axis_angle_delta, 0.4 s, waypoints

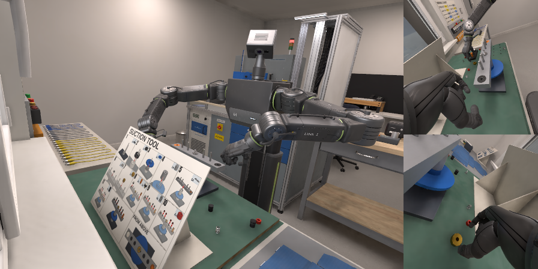R 570 -123 870, 0 0 -100, 38 92 0, 26, tips 13 12 105, 13 66 105, 5 36 63, -8 34 55, -18 33 50. L 440 212 982, -21 -15 -96, -57 82 0, 17, tips 14 -19 90, 14 -60 92, 5 -37 62, -8 -34 55, -18 -33 50. Base. Camera 992 625 1273, -66 -70 -27, -74 66 8

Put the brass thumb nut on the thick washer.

right position: -0.3 0.1 -4.3; rotation: 0.06 0.01 1.00 4.3; gripper: 2.6; thumb: 0.0 0.0 0.0; index: 0.0 0.0 0.0; middle: 0.0 0.0 0.0; ring: 0.0 -0.1 0.0; little: 0.0 0.1 0.0
left position: 0.0 0.0 0.0; gripper: 1.7; thumb: -0.1 0.0 0.0; middle: 0.0 0.0 0.0; ring: 0.0 0.0 0.0; little: 0.0 0.0 0.0
base: 0.0 0.0 0.0
